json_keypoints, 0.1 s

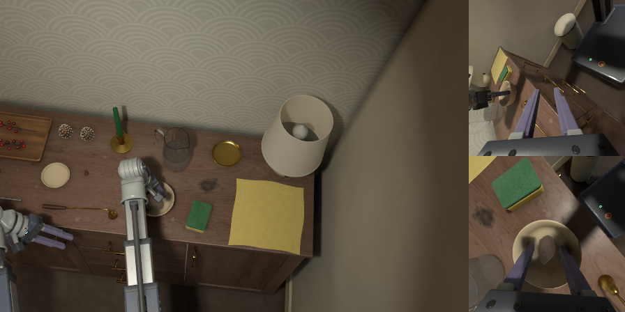R 630 -83 33, 0 -26 -97, -72 67 -18, 51. L 444 157 99, 0 -72 -69, -58 56 -59, 29. Camera 41 -225 1599, 45 -6 -89, 9 -99 11
{"right": {"points": [630.1, -51.8, 149.1, 655.5, -106.8, 39.6, 604.3, -59.1, 26.9]}, "left": {"points": [444.3, 243.5, 181.6, 430.2, 170.5, 84.2, 458.5, 142.8, 113.3]}}

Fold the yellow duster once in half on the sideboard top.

{"right": {"points": [629.4, -37.5, 153.8, 655.0, -105.7, 52.1, 603.8, -60.0, 33.4]}, "left": {"points": [444.2, 243.5, 181.4, 430.2, 170.5, 84.1, 458.5, 142.8, 113.2]}}
